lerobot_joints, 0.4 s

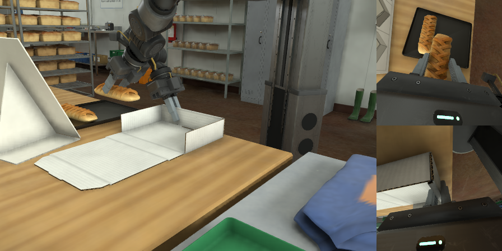R joints 47 9 -87 84 -61 -16 27, 331 52 28, -27 42 -86, -84 -55 0, 9. L joints 68 21 -114 98 -11 -29 -96, 513 -12 113, 37 -58 -72, -84 -54 0, 50. Torso joints 886. Base. Camera 611 986 305, -31 -90 -30, -95 31 3
{"right_j1.pos": 47.1, "right_j2.pos": 9.3, "right_j3.pos": -86.6, "right_j4.pos": 84.0, "right_j5.pos": -61.4, "right_j6.pos": -15.6, "right_j7.pos": 27.3, "right_grip.pos": 8, "left_j1.pos": 68.3, "left_j2.pos": 21.3, "left_j3.pos": -113.9, "left_j4.pos": 97.9, "left_j5.pos": -11.3, "left_j6.pos": -28.8, "left_j7.pos": -96.4, "left_grip.pos": 45, "t1.pos": 886.5, "forward.pos": 0.0, "left.pos": 0.0, "turn_left.pos": 0.0}

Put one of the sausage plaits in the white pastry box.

{"right_j1.pos": 46.3, "right_j2.pos": 7.2, "right_j3.pos": -86.4, "right_j4.pos": 83.1, "right_j5.pos": -60.6, "right_j6.pos": -17.4, "right_j7.pos": 29.5, "right_grip.pos": 0, "left_j1.pos": 67.6, "left_j2.pos": 37.7, "left_j3.pos": -118.7, "left_j4.pos": 110.3, "left_j5.pos": -3.8, "left_j6.pos": -27.1, "left_j7.pos": -107.2, "left_grip.pos": 44, "t1.pos": 886.1, "forward.pos": 0.0, "left.pos": 0.0, "turn_left.pos": 0.0}
